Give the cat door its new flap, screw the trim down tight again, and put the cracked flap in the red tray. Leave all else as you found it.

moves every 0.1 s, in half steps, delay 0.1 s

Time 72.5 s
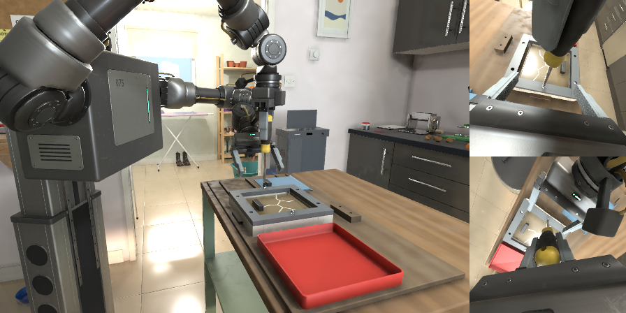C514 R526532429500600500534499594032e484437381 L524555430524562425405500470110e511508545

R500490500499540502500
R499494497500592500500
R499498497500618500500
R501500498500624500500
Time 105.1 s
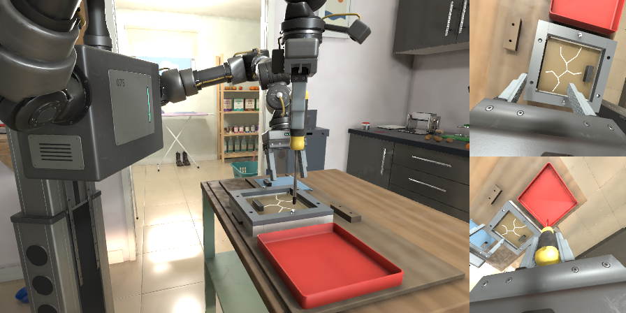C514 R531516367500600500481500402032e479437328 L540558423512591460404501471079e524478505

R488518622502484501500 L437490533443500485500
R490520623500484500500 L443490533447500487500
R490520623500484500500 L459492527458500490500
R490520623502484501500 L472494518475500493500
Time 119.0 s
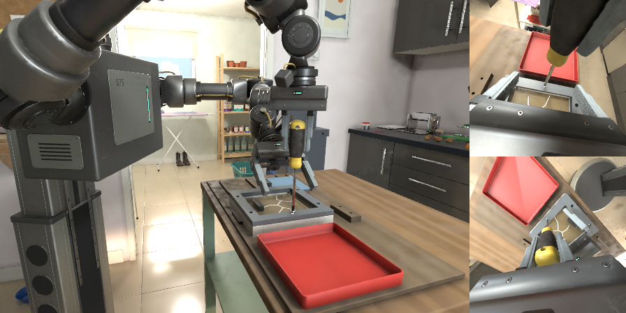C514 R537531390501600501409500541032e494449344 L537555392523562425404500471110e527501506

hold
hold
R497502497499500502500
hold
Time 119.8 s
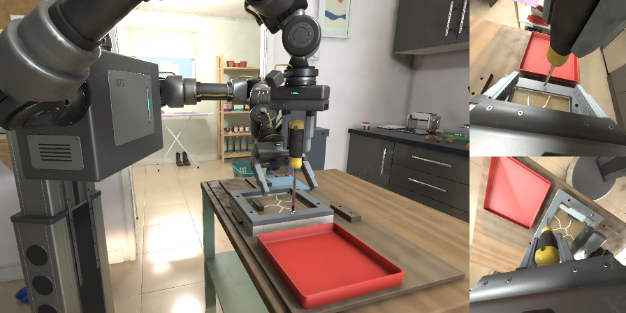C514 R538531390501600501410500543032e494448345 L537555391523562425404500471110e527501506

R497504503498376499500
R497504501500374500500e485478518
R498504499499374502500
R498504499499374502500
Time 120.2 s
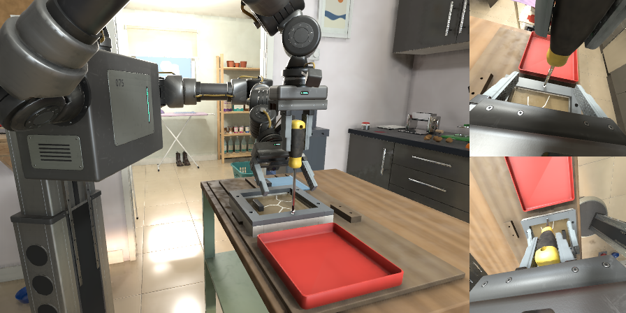C514 R537531390500600500409500459032e491443349 L536555391523562425404500471110e527502506

R498504499498376499500e494488508
R498504499500376500500
R499504497500374500500e500498500
R499504497500376500500e502506495
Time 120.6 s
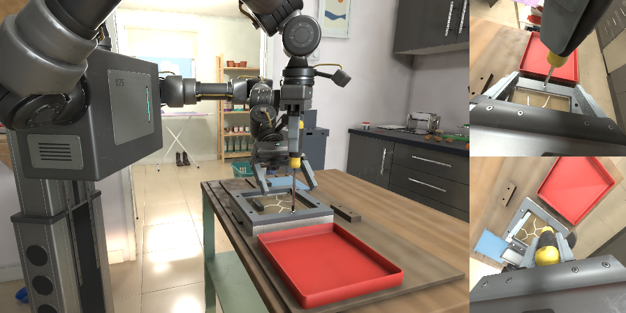C514 R537531390500600500472500404032e489440351 L536555392523562425404500471110e527501506

R501504498500374500500
R501504498499376502500e503504499
R501504498500374500500
R501504498500376500500e503504497
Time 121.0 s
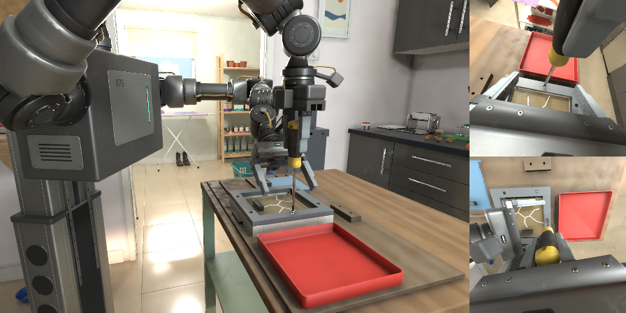C514 R537531389500600499556499417032e489440350 L536555392523562425404500471110e527501506

R503504497499376502500e506508496
R503504499499374502500
R503504499499374502500e504504502
R502504501500374500500e504504500
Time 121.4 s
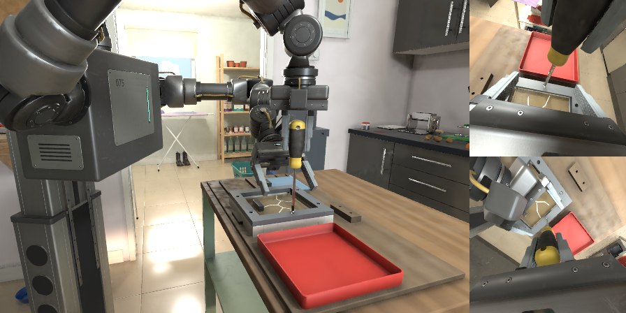C514 R537531389500600500599500490032e489440350 L537555391523562425404500471110e527501506

R502504501499374502500e504504502
R504504500499376502500
R504504502499384502500
R502504501499422502500
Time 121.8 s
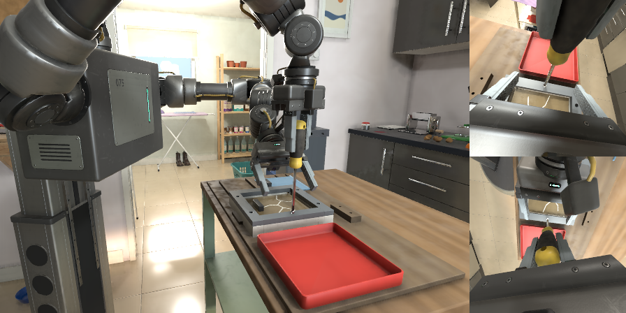C514 R538531389500600500572500569032e489440351 L537555391523562425404500471110e527501506

R500504500500468500500
hold
hold
R500488500
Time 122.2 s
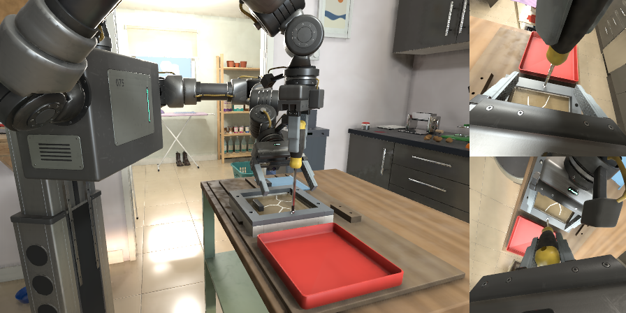C514 R538531389501600500554500584032e488438352 L536555392523562425404500471110e527501506

R500474500
R500466491500512500500
R497470479500530500500
R496474456500560500500 L502500505506500501500
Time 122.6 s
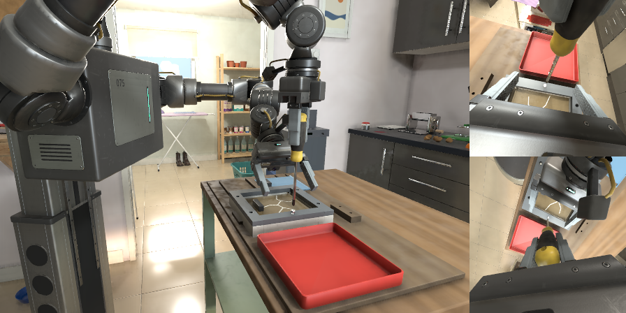C514 R538527388500600500559500581032e486437352 L537555392523562425404500471110e527501506

R496478437500584500500e493506444 L510502511515500505500
R494480422500602500500e494514427 L520504524531500510500
R492480417500610500500 L525504536543500513460
R490478416500612500500 L532502545551502514460
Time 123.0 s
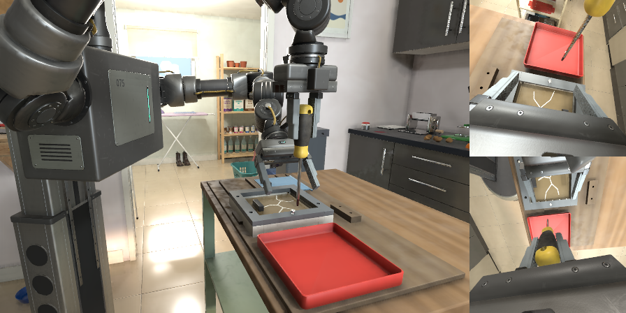C514 R537522375500600500594500533032e484437341 L539556395520573434404500471110e527496503

R491476419500614500500 L534500551557502515460e489414427
R492476422500612500500 L535500553559500516460e484420414
R492476417499614502500 L535498553556500517460e480432403
R492476417500612500500e474494462 L531498552554500516467
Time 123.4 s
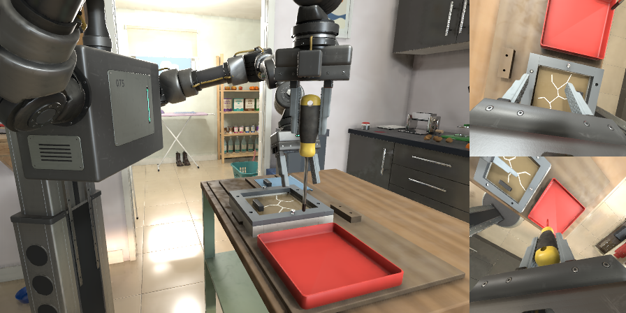C514 R535517358500600500589500454032e480439328 L546556406510594466404500472065e526479490

R493478418498612499500e471492467 L529496548551500514500
R493478420498612499500e470488475 L519496535539500511500
R491476419500612500500e472492474 L513496524525500507500
R491476423500608500500e472488480 Le485486465
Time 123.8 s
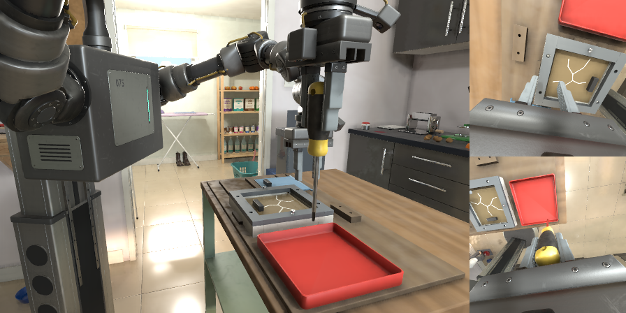C514 R534513341500600500529500404032e475438321 L551555414500600496404499472039e521471471

R494480431500598500500e479494484 L504500506504500500500
R495484449498574499500
R497490468498546499500
R499494484497522501500
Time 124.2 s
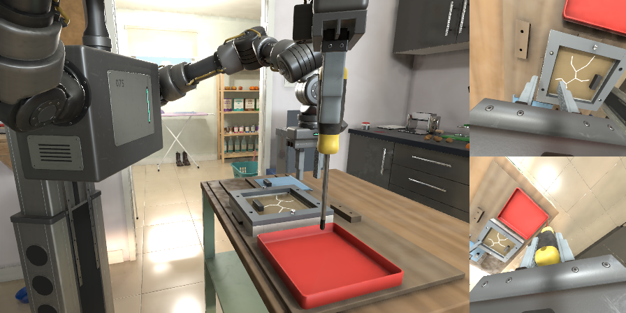C514 R532509328501600500468500405032e470437317 L552555415500600499404500472039e519470466

R500498496499508502500
R500498500500502500500
hold
hold
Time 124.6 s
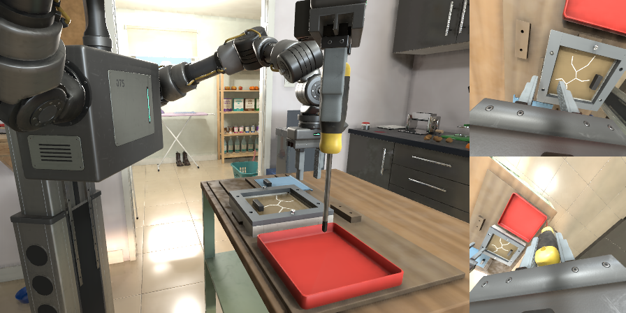C514 R533509327500600500462500408032e470437316 L552555415500600499404500472039e519470466

hold
L499520502
R499500502 L501540503502500501500
L501550503
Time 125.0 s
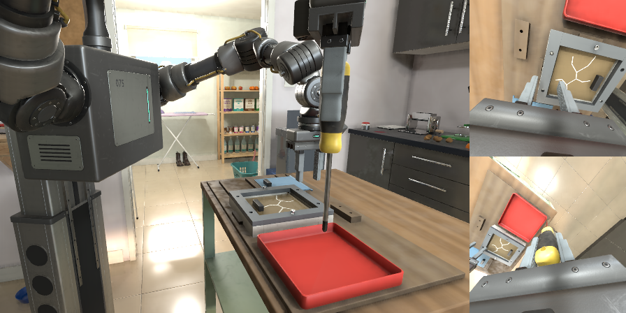C514 R532509327500600500462500407032e470437316 L552558415500600500404500472039e520470466

L502544501
L500538500
L497534501
L497528501
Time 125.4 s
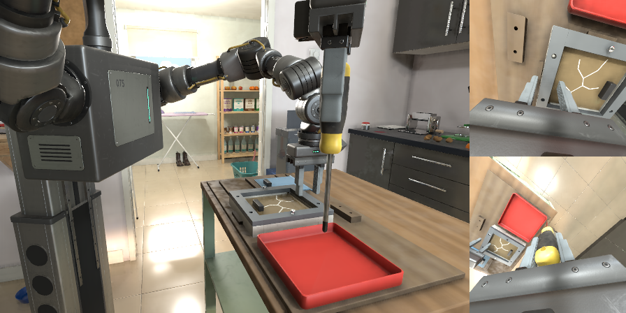C514 R533509327500600500462500407032e470437316 L552567415499600500404500472039e521477465

L499520502
hold
L500502500
hold
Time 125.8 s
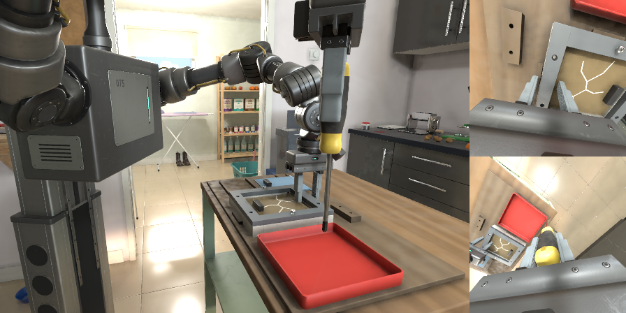C514 R533509327500600500462500407032e470437316 L552570415500600500404500472039e522480466

L500498500500498500461
hold
L500500500500500500500
hold
hold
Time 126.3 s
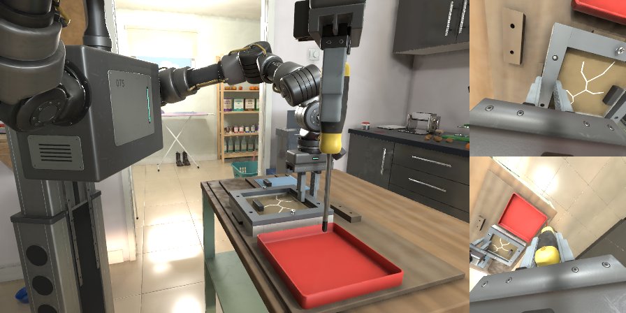C514 R533509327500600500462500407032e470437316 L552570416500600500404500471024e522480465

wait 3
L498496499
L498492499
L498488499
L497486501
L497490501
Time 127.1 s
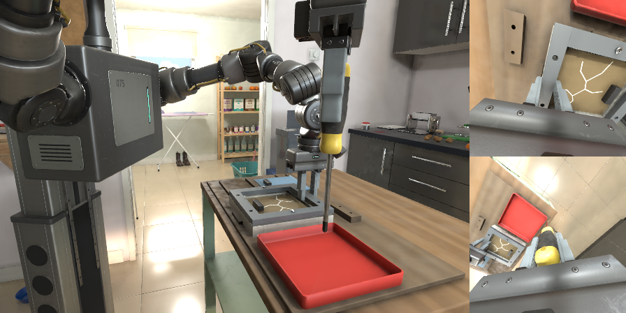C514 R533509327500600500462500407032e470437316 L553569415500600500404500472024e522479465

hold
hold
hold
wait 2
L500484500
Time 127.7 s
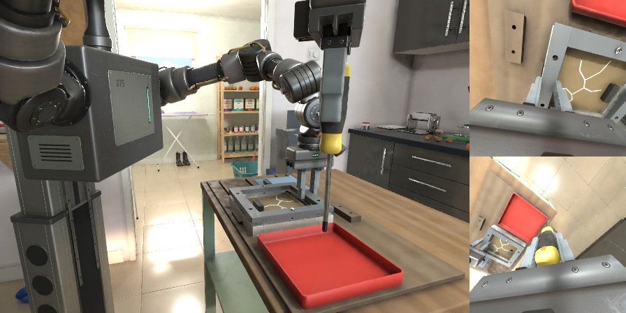C514 R533509327500600500462500407032e470437316 L552568415500600500404500472024e522478466

L499472502e494474504
L492468507
L484472521501500498500
L466484546
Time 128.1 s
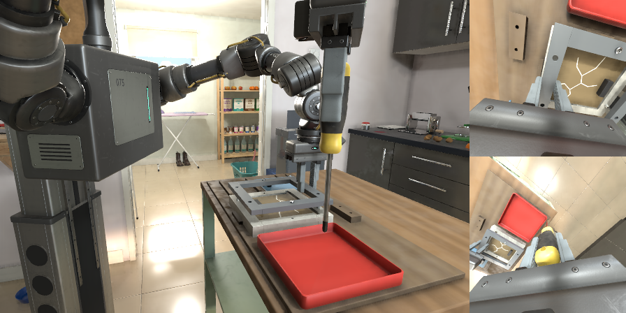C514 R533509327500600500462500407032e470437316 L551563416500600500404500472024e521474466

L448492571501500498500
L434498591501500498500
L428498599501500498500
L426498600501500498500e497482604
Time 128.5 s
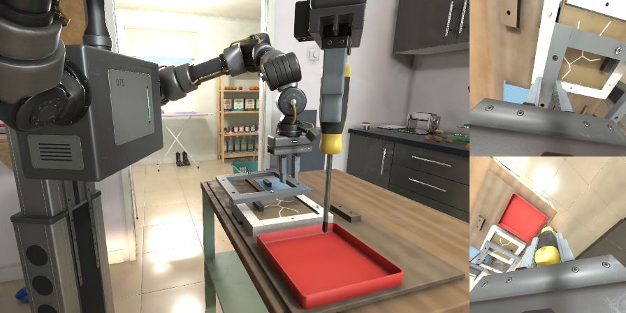C514 R533509327500600500462500407032e470437316 L541562431503600501404503472024e523470482

L424498599502500496500e490482599
L426498594e486484588
L430502591501500498500
L444514574501500498500
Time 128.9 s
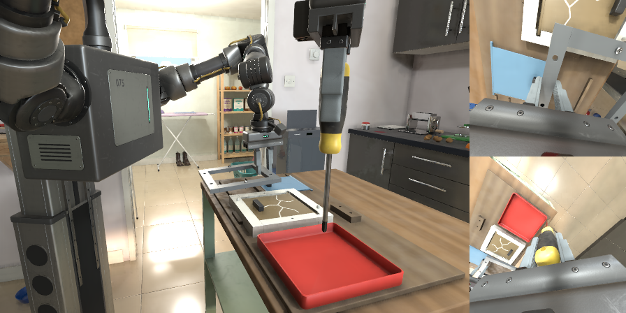C514 R532509327500600500462500407032e470437316 L526562451506600502404507472024e521467503

L461530552
L481546527
L494554508
L500544500502500501500
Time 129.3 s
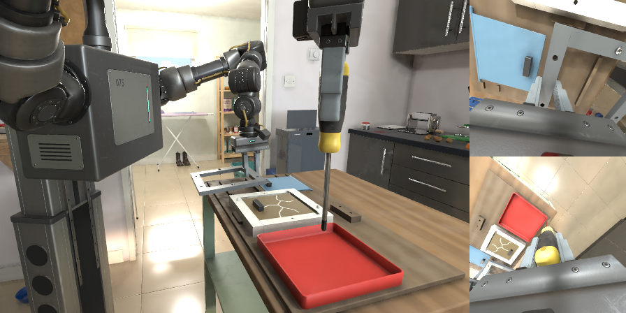C514 R532509327500600500462500407032e470437316 L519569460507600502404508472024e521470512

L498528499
L497512501
hold
hold
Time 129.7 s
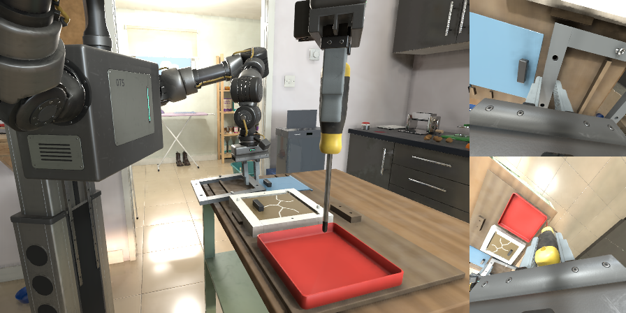C514 R532509327500600500462500407032e470437316 L519574460507600503404508472024e523476511

hold
hold
hold
L500500500500500500515
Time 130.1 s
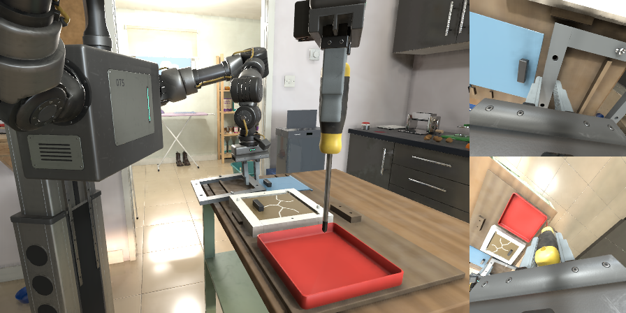C514 R533509327500600500462500407032e470437316 L519574460507600503404508472024e523476511

hold
hold
hold
L500498500
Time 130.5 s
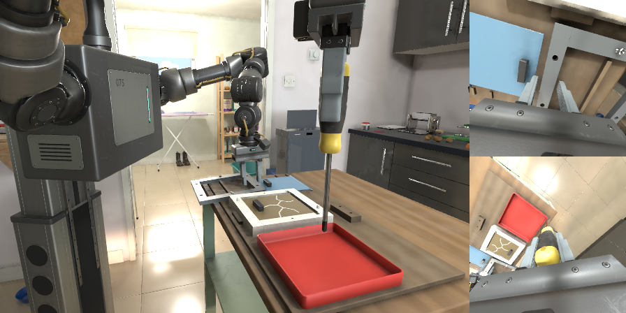C514 R532509327500600500462500407032e470437316 L519574460507600503404508472039e523476511

L498488499
L498472499
L499448497498500499500
L500432491496500498500e478444510
